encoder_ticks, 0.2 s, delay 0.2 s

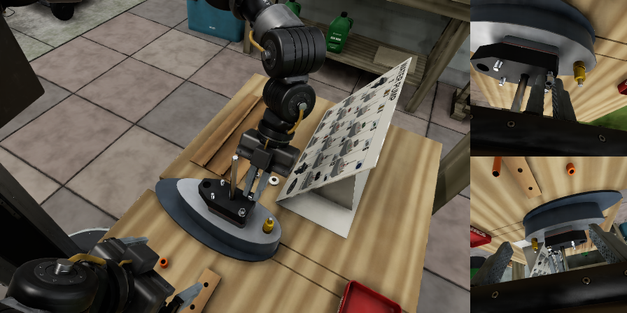R joints 87 27 -97 119 -48 -16 101, 469 -8 992, 17 56 -81, -96 29 0, 110. L joints 85 38 -96 88 -63 18 41, 551 201 951, -8 -46 -88, 98 -18 0, 12. Torso joints 791. Base. Camera 602 -128 1468, -18 61 -77, 94 34 5
3036,2351,939,3398,1502,1861,3203,110,3019,2485,957,3046,1329,2254,2516,12,791,0,0,2048

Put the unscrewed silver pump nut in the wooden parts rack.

3036,2352,939,3399,1502,1861,3203,110,3019,2486,961,3048,1330,2256,2521,0,791,0,0,2048
